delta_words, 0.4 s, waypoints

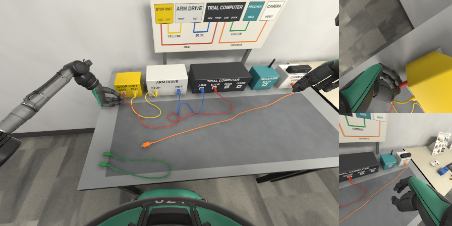R 406 289 305, -32 95 5, 70 20 68, 19, tips 17 49 121, 21 82 126, 4 83 125, -10 40 66, -21 39 59. L -242 484 443, 85 51 12, 48 -86 18, 0, tips 14 -38 123, 28 -55 125, 6 -50 125, -10 -40 62, -21 -40 55. Base. Head 0 49. Camera 526, 0 80 59, 100 0 0

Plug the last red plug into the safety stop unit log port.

R right 0 open 1t500499500i500500500m500500501r500500499l500500499 L up 1 away 13 tipaway 0t505467483i493517492m499516490r500499496l500499497 B500500500 E500500
